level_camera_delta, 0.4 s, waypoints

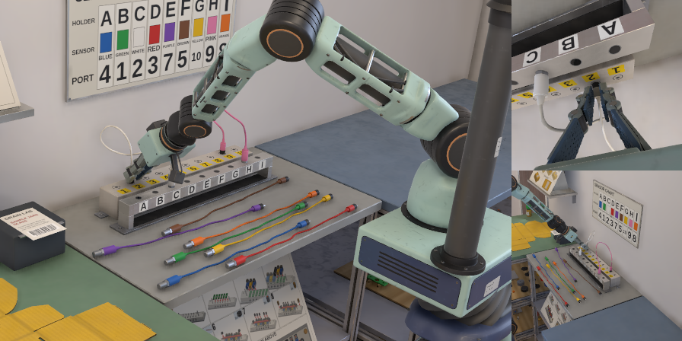R -195 768 1729, -47 71 53, -73 3 -68, 13. Base. Camera 855, 4 39 92, 100 -9 0

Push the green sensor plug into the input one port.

R500500500500500500511 B500500500
